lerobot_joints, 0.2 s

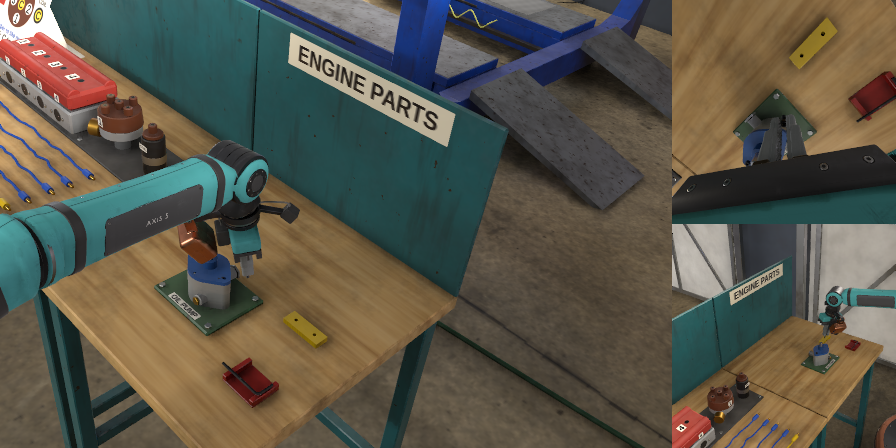R joints -32 -4 103 0 71 -140, 563 316 126, 15 9 -98, -12 -99 -11, 8. Camera 267 -564 930, 37 71 -60, 91 -39 11
{"j1.pos": -32.2, "j2.pos": -4.1, "j3.pos": 102.8, "j4.pos": 0.0, "j5.pos": 71.1, "j6.pos": -140.2, "grip.pos": 8}

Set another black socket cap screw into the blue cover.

{"j1.pos": -34.7, "j2.pos": -2.0, "j3.pos": 100.1, "j4.pos": 0.1, "j5.pos": 79.6, "j6.pos": -162.6, "grip.pos": 0}
